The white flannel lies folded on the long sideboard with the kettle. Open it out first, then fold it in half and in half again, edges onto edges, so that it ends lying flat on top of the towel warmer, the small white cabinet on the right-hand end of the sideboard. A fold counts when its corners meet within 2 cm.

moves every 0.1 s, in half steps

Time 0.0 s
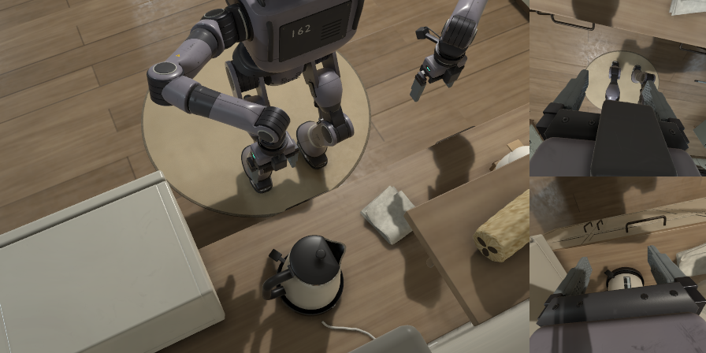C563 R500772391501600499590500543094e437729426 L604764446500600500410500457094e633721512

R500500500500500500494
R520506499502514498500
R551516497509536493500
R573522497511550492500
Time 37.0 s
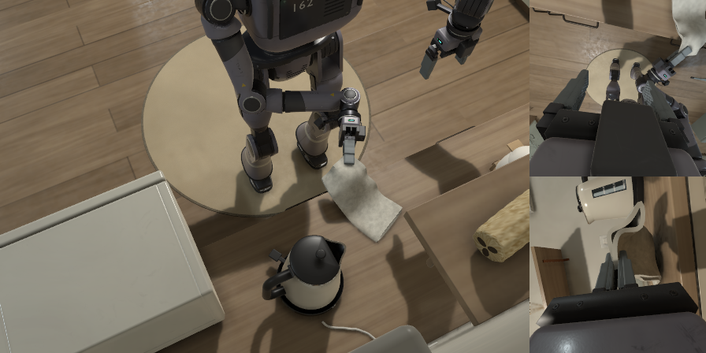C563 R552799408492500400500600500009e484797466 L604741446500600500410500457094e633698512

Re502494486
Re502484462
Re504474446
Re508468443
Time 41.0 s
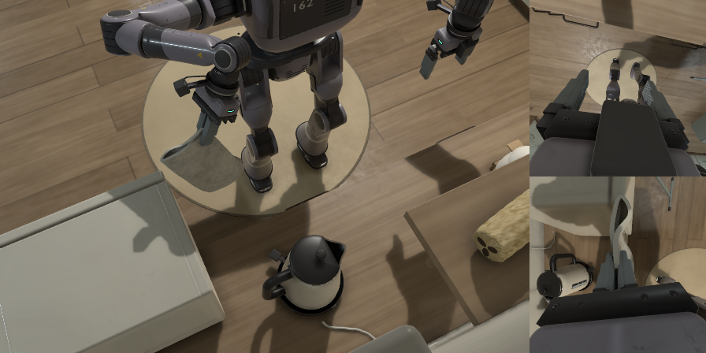C563 R458729388465586462440510579009e416702441 L604741446500600500410500457094e633698512

R387482496501518504500e455522534
R387484487501518504500e461516535
R388488477501514504500e467516530
R391490470504508503500
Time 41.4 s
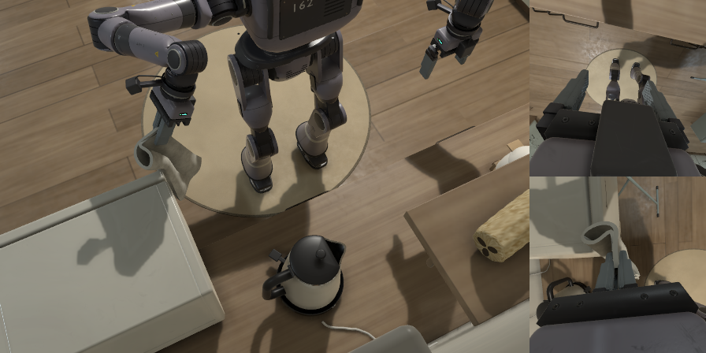C563 R434726386459585468449508586009e407707448 L604741446500600500410500457094e633698512

R392494462504506503500
R395496456504504503500
R396496452503504505500
R396494450503504505500e506508489
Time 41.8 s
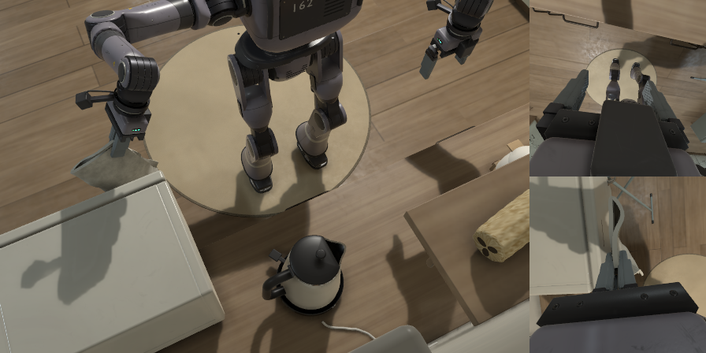C563 R412725377458586472451505587009e404711449 L604741446500600500410500457094e633698512

R394496450504504503500e510504485
R396498452504504503500
R411500448505502505500
R434506440505500509500
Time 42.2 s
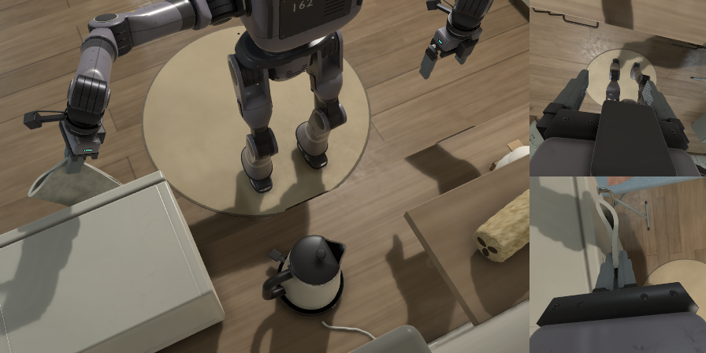C563 R391725368456587477454501589009e408709445 L604741446500600500410500457094e633698512

R473516435504498513500
R507524436506496515500
R531524438504494515500
R543520440500494512500
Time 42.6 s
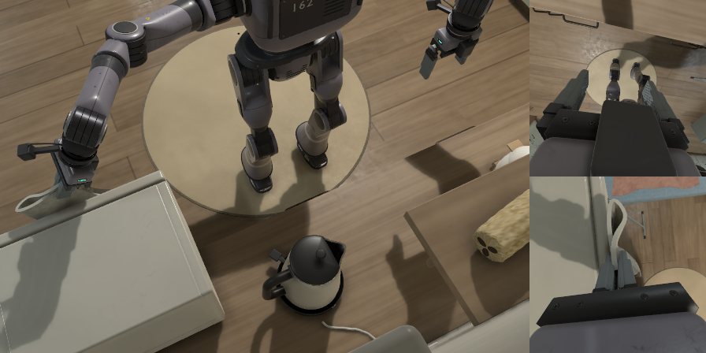C563 R389730355450584479452493587009e420706435 L604741446500600500410500457094e633698512

R553514441495492505500
R563508443488488500504
R576506436479484493504
R574508438479486493504
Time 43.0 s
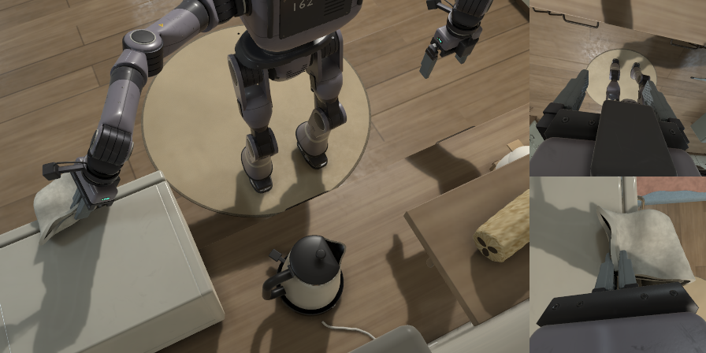C563 R400731344448580471447496585011e429707429 L604741446500600500410500457094e633698512

R576508438479484491504e522498489
R571506444481486493504
R573506444481486493500
R571510444483486493500
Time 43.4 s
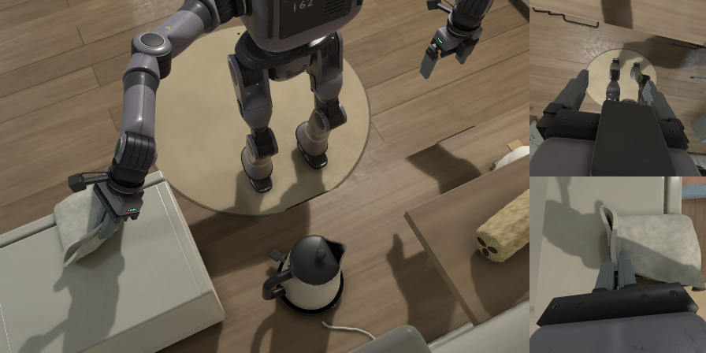C563 R415731333455577455439510579009e434707427 L604741446500600500410500457094e633698512

R571508446483486493504
R571508446481486493500
R568496449481486495500
R561480458482488499500
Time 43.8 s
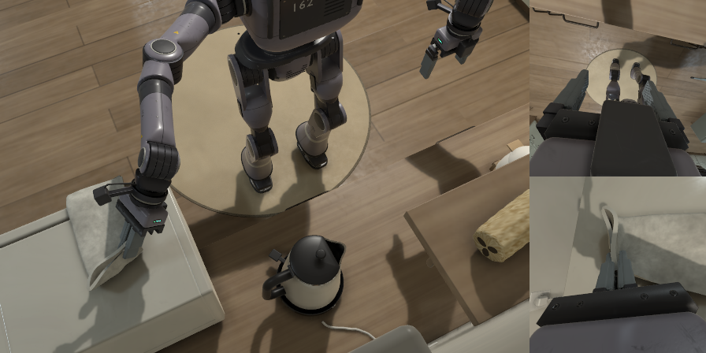C563 R429730323461572442432521571008e440708424 L604741446500600500410500457094e633698512

R555458472484492502504
R543442484485494506500
R534432491485494508500
R529434494485496508500
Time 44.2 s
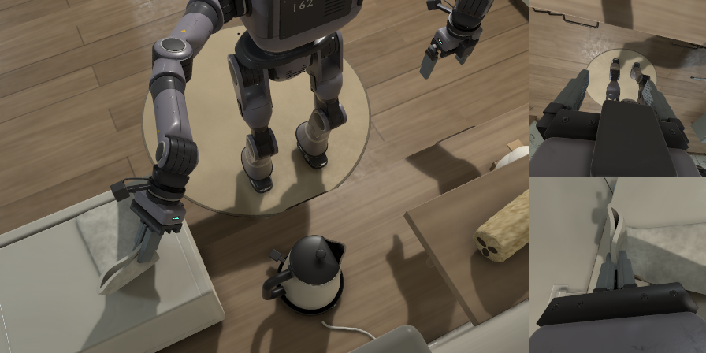C563 R438720318462563432428526565008e446705424 L604741446500600500410500457094e633698512

R523450495489498504500e515478506
R512476498
hold
hold
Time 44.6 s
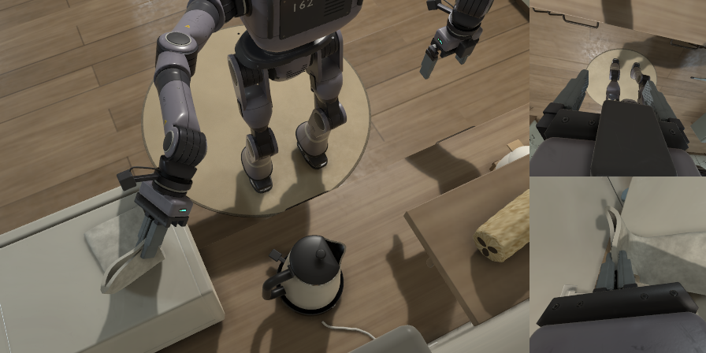C563 R441713318461559429427527563008e448702424 L604741446500600500410500457094e633698512

hold
hold
R483494518499512496500
R466492536497524490500
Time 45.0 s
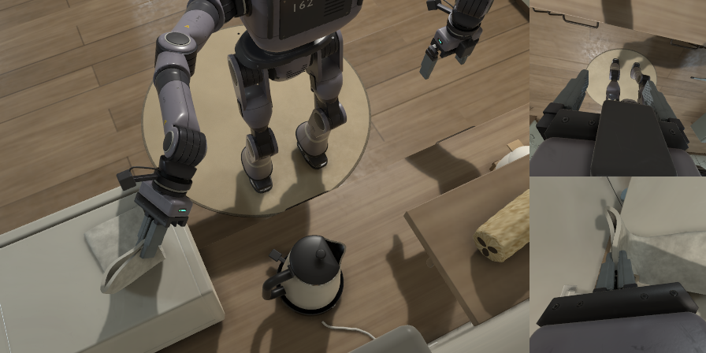C563 R440713319460559430429528565008e447702425 L604741446500600500410500457094e633698512

R457498546494528487500
R461512547492528489500
R467526544488524488500
R472534538484518487500e429510528
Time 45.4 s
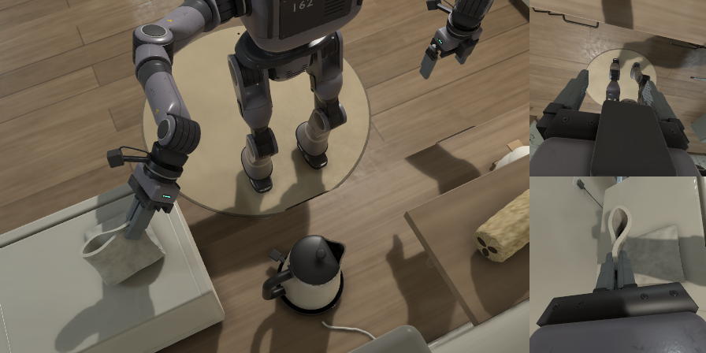C563 R432714329452559435446538575008e433702429 L604741446500600500410500457094e633698512

R475542535480514485500
R481544530478512485500
R489542521484508487500
R492536511487502490500
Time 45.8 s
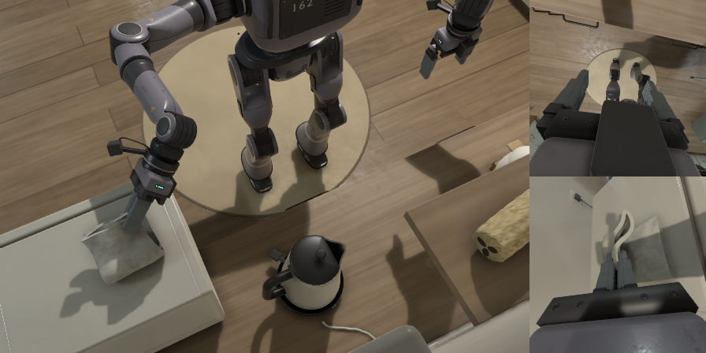C563 R428723335452554431456554572008e420706435 L604741446500600500410500457094e633698512

R495532507489500492500
R495530507491500495500e477528507
R497520504494500497500e485522504
hold
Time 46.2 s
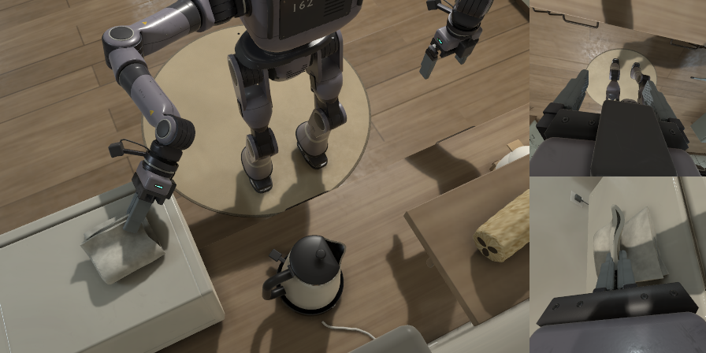C563 R427729336454551427458560568008e415712437 L604741446500600500410500457094e633698512

R500502500
hold
R500500500500500500527
R502496502
R503490507500500500535
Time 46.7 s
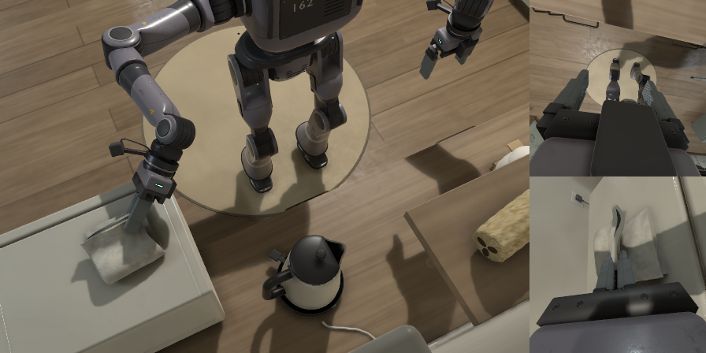C563 R427728336454551427458560568013e415712437 L604741446500600500410500457094e633698512

R511480520
R522470531500500500523
R529458535
R532448527500500500512
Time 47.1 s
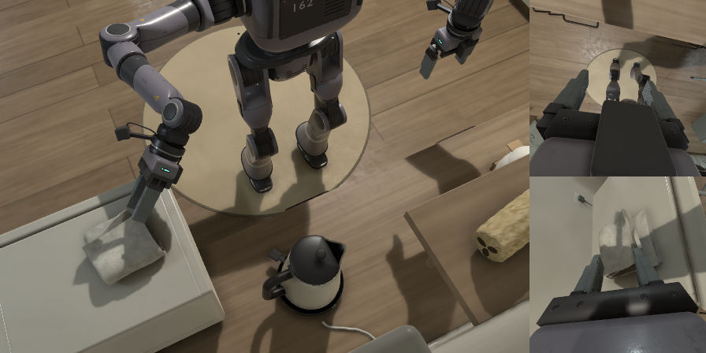C563 R432721343454551427458560568063e414710439 L604741446500600500410500457094e633698512

R532432505
R531420482500502500512
R531412470
R529418470500500500500e563450481
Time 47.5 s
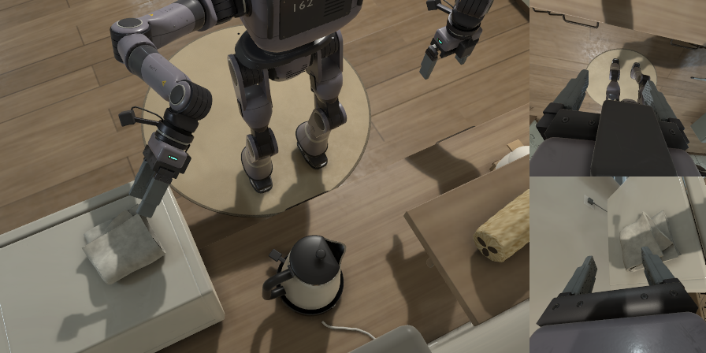C563 R438704339454551428459560569075e423703435 L604741446500600500410500457094e633698512

R517448480
R505478493
hold
hold
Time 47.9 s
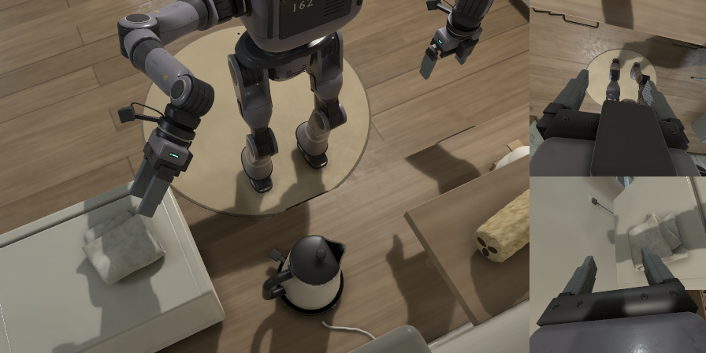C563 R440700337454551427459560568075e428698434 L604741446500600500410500457094e633698512

R486522482514484514494
R473544464528468528500
R463558452536462534500
R465556452536462534500
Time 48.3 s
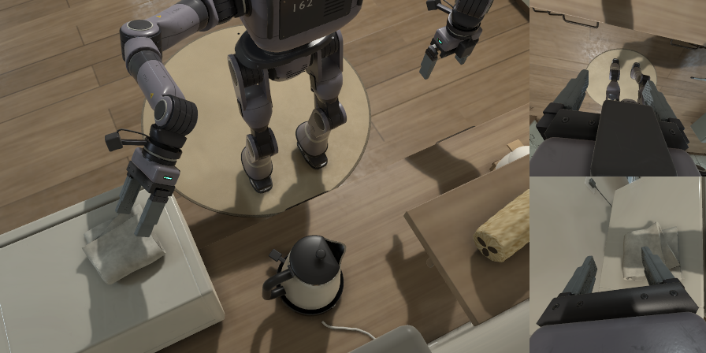C563 R434709330459557429435537567073e429701432 L604741446500600500410500457094e633698512

R468550457534462533500
R470550457532462533494
R471550461528464530500
R477548466525470526494
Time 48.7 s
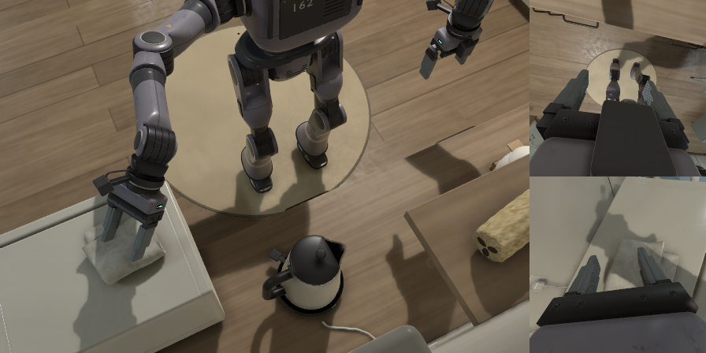C563 R427720321464564433415506552057e435705427 L604741446500600500410500457094e633698512

R487540476514484514500
R496536483505494505494
R498534488
R497534492500500500494
